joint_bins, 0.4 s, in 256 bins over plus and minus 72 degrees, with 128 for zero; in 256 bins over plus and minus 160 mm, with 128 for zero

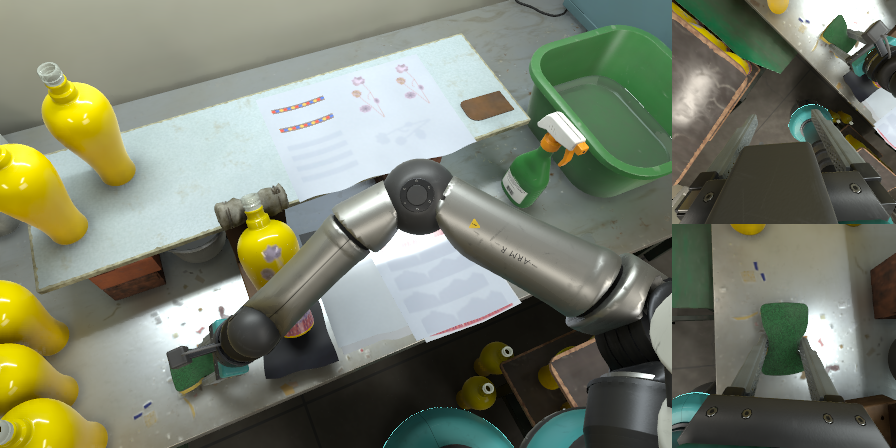R joints 95 15 -123 81 -105 40 40, 542 6 22, 43 19 -88, 59 -80 11, 44. L joints 113 45 -91 91 -73 104 -131, 421 188 275, 0 0 -100, 0 -100 0, 80. Torso joints 151. Camera 301 72 814, 16 -44 -88, -92 -38 3

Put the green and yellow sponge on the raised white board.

128 129 127 126 132 126 124 136 128 128 128 128 128 128 128 255 128
